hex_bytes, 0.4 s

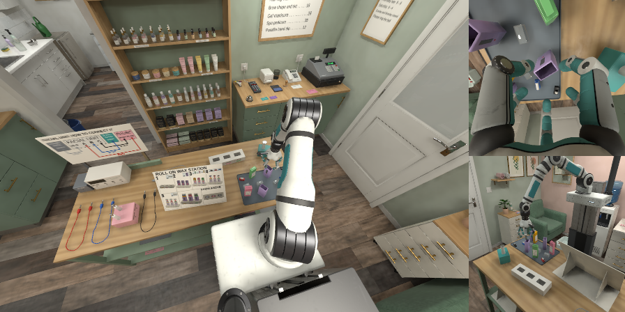R 253 901 622, 0 100 -1, 74 0 67, 76, tips 0 -46 147, 44 -14 147, 27 37 147, -27 37 147, -44 -14 147. Base. Head -14 53. Camera 1073, 0 80 60, 100 0 0

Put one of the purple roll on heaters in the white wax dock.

7EB80795D8067F9824848800800800800800800800800800800800800800800800800800800800800
